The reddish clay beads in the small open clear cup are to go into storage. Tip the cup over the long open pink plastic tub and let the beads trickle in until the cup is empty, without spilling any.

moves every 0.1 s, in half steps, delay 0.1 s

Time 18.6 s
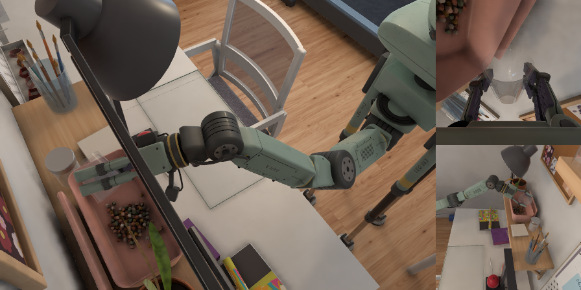C557 R450647326406528479492423436060e576687356

hold
hold
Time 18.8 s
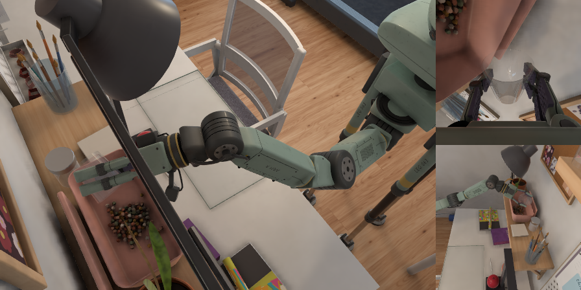C557 R450647326406528479492423436060e576687356

R513498511490502497500e505512488
R528494526476506494500
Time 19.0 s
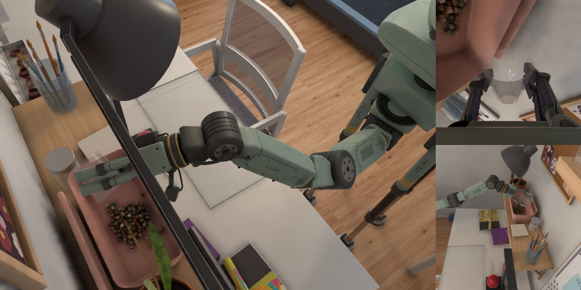C557 R450647327406528479491423437060e576687356

R547494544461512491500
R558498559449516486500
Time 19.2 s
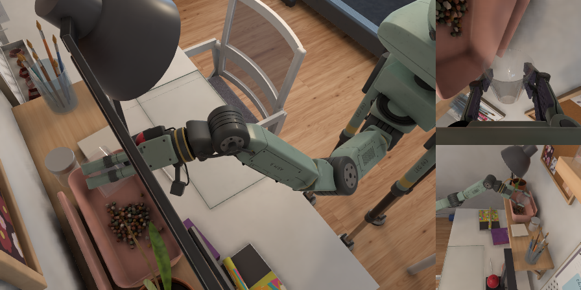C557 R454646330406527478488417446060e577689353

R569506573437520483500
R572514584433522481500
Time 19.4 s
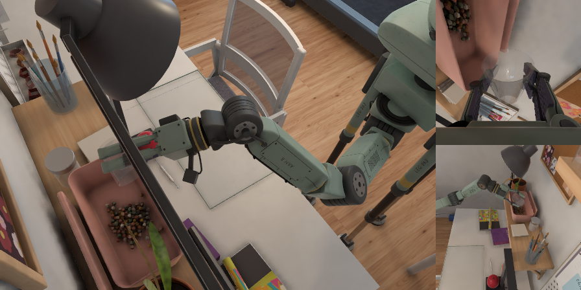C557 R462646339406527478480406471060e585691345

R573528592431522479500
R571540592433522479500
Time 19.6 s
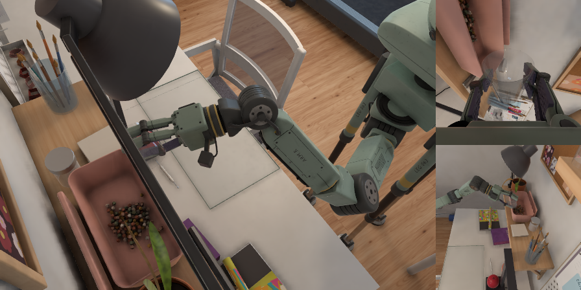C557 R468648346406527478474404491060e588692342

R571552594433524479500
R569560594435524479500
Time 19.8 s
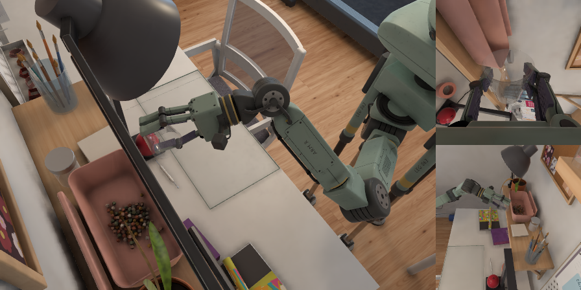C557 R476652355407528478468407516060e594692338

R565568593439522479500
R561576593441520481500
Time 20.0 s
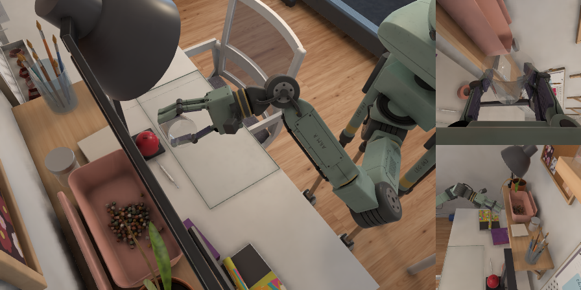C557 R483658365407529479464415540060e600692335

R557582589443522482500
R554586584447526482500
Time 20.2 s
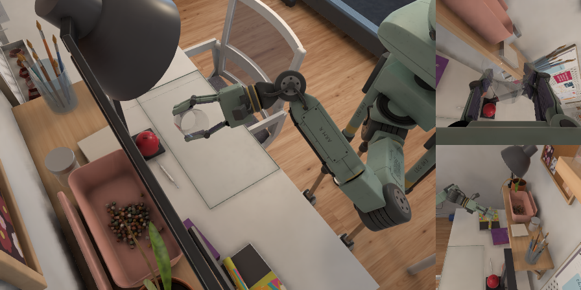C557 R491669377407531479463432563060e606690333

R552592582451536484500
R548596578455546488500
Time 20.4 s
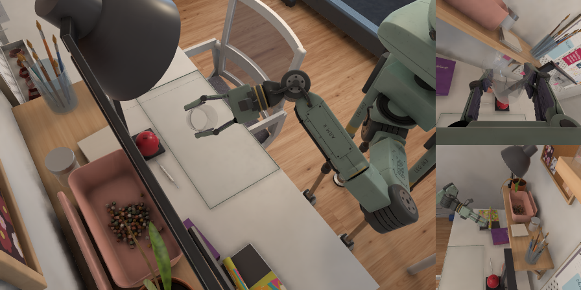C557 R495676383407532482466443575060e607690333

R546598576457556491500
R543598569460564493500e550562470
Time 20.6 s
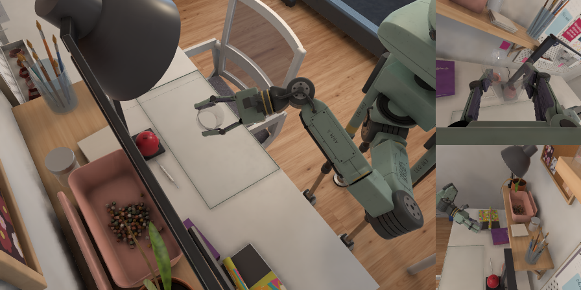C557 R500686391406533493479457588060e611693330

R541594565466568497500e556570470
R541596561470570502500e558574474
